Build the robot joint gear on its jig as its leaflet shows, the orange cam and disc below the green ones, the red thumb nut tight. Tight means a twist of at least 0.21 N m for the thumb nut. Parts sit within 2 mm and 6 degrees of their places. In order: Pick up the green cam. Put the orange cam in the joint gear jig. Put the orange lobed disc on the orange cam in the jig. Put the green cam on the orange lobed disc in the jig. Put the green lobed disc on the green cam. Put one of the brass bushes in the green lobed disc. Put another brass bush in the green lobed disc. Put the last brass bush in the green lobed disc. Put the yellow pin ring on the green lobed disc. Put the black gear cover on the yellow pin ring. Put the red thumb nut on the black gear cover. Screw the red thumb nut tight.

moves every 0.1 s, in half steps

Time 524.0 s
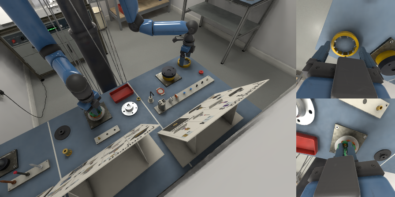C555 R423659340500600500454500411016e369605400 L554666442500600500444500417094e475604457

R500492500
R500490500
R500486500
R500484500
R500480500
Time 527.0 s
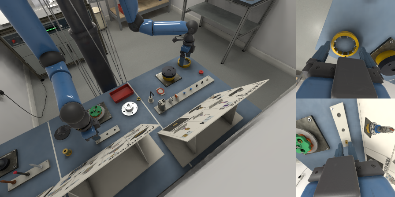C555 R428662308500600500549500413019e385600376 L554666442500600500444500417094e475604457

R500514498500488500500
R500510498500494500500
R500508498500498500500
hold
R500502500
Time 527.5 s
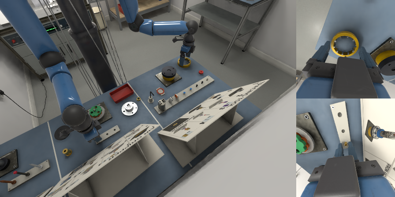C555 R428665308500600500554501416019e385600375 L554666442500600500444500417094e475604457

hold
hold
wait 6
R500502500
R502504500500500500497
R502506498
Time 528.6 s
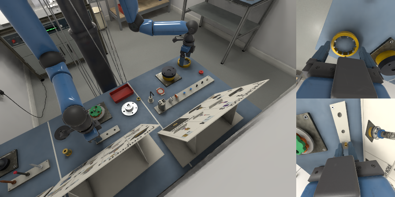C555 R428666308500600500554500416019e385600375 L554666442500600500444500417094e475604457

R500508498500500500497
R500508500
R500506500
R500504500
hold
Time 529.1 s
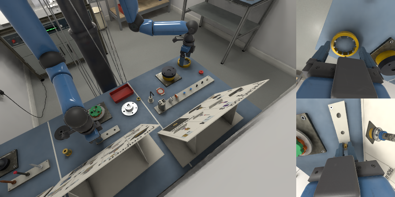C555 R428668308500600500554501416016e385600374 L554666442500600500444500417094e475604457

hold
R500498500500500500484
hold
hold
hold
hold
R500500500
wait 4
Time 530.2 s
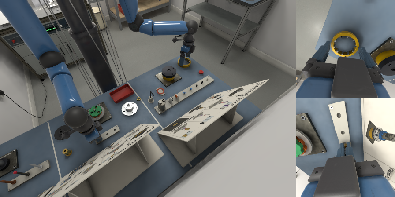C555 R428668308500600501554501416008e385600374 L554666442500600500444500417094e475604457

R500496500
R498492500
R498486500
R500480500
R500474500
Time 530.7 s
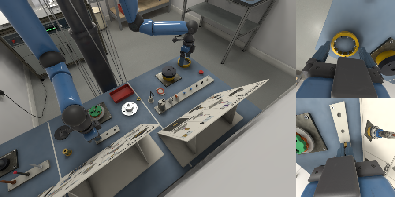C555 R428664308500600500554500416008e385600375 L554666442500600500444500417094e475604457

R500470502
R497466506
R494466511
R490468521
R489468528
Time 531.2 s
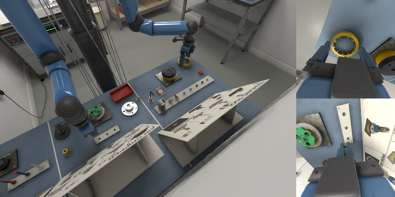C555 R427656310500600500554500416008e384601377 L554666442500600500444500417094e475604457

R485468538
R479470545
R479478549500498500500
R479486549
R479494549
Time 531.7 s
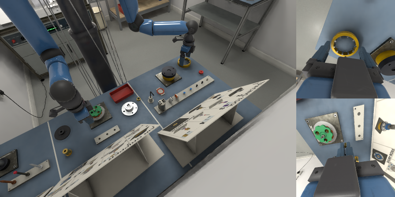C555 R421649324500600500555500416008e377604388 L554666443500600500444500417094e475604457

R478498551
R480500553
R480502551
R481502545
R485502536
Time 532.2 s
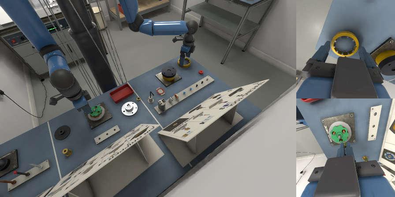C555 R416649337500600500555500416008e369605399 L554666443500600500444500417094e475604457

R489504524
R492506513
R495514507
R497520504
R498518502
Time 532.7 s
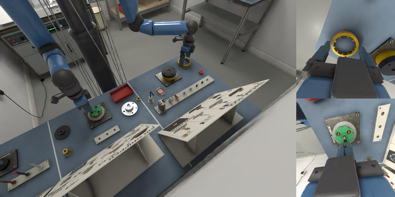C555 R414652340500600500555500416008e367605403 L554666442500600500444500417094e475604457

R498512502
hold
hold
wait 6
R498500500498500498500
R498500500494500497500
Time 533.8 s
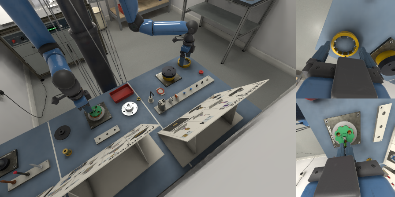C555 R414654340501600499555499416008e366605404 L554666442500600500444500417094e475604457

R498500500493500497500
R500504500
R500506500
R500506500
R500506500
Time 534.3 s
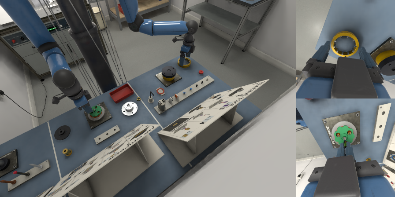C555 R413655340502600496555496416008e365605406 L554666442500600500444500417094e475604457

R500506500
R500506500
R500506500
R500506500
R500506500
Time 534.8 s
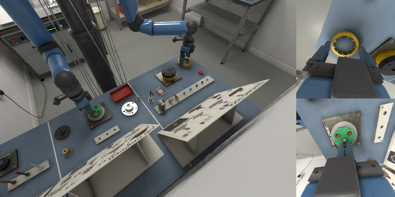C555 R413657340502600496555496416008e364605406 L554666442500600500444500417094e475604457

R498506500
R498506500
R498506500
R500506500
R500506500
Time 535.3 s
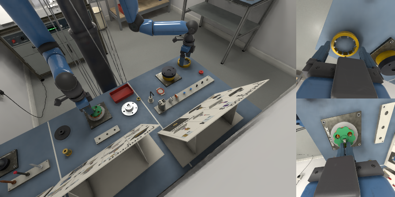C555 R413659340502600496555496416008e364605406 L554666443500600500444500417094e475604457

R498506500
R498506502
hold
hold
hold
R498500500502500500515
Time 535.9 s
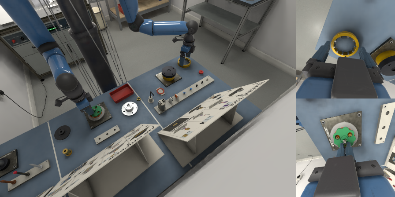C555 R413660340502600496555496416008e364605406 L554666442500600500444500417094e475604457

R498500500502500500508
hold
hold
hold
hold
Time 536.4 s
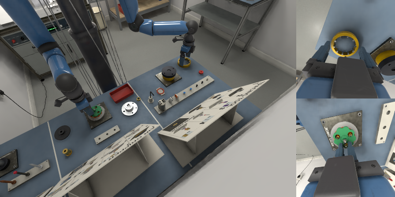C555 R413660340502600497555497416016e364605406 L554666442500600500444500417094e475604457

hold
hold
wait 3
L502502502
L501504504
L502506502
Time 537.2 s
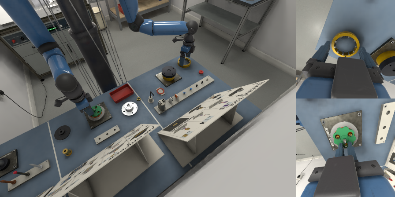C555 R413660340502600497555497416016e364605406 L554667443500600500444500417094e475604457

L500508502
L500506500
L498506500
L498508500
L500508500
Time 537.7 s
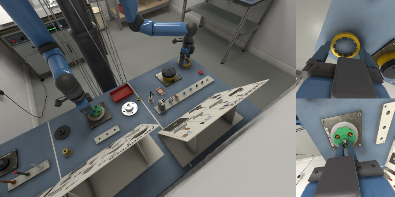C555 R413660340502600497555496416016e365605406 L554669443500600500444500417094e475604457

L500508500
L500508500
L500508500
L500506500
hold
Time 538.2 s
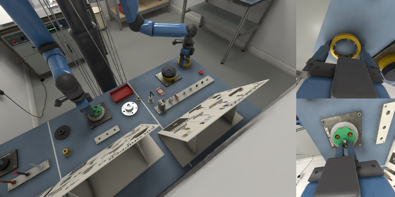C555 R413660340502600497555497416016e365605406 L554671443500600500444500417094e476603457

hold
hold
L500500500500500500466
hold
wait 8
R500496500 L500494500
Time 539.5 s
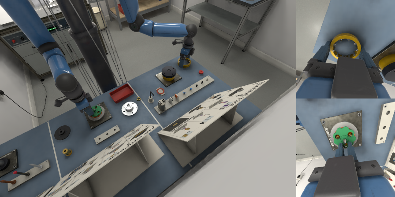C555 R413660340502600497555497416016e365605406 L554671443500600500444500417091e476603457

R500492500 L500488500
R500488500 L500482500
R500486500 L498474500
R498480500 L498466498
R498474500502500502500 L496460497
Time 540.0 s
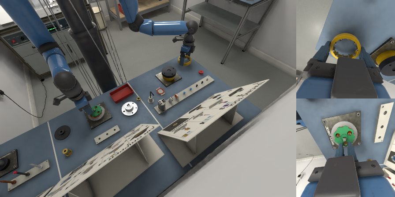C555 R413656340502600497555496416016e365605406 L554665443500600500444500417091e475604457

R496476499504500503500 L493454497
R494480497504500503500 L487450493
R487488492504502503500 L475450483500502500500
R480498488502504500500 L464452473
R470502484500506500500 L455462467500504502500
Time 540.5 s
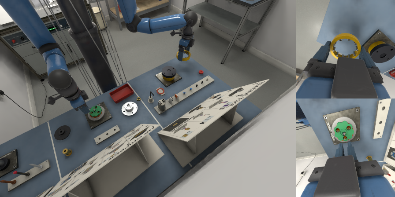C555 R411652338500600500553500415016e366605404 L548652439501600500443501418091e471604457

R461502479500512500505 L450474464500506502500
R454504473500516500500 L446484463500508500500
R450504472500520500509 L442488461500508500500
R451504470500524502500 L437490454500508502500
R451504470500526502503 L432490449500510502500
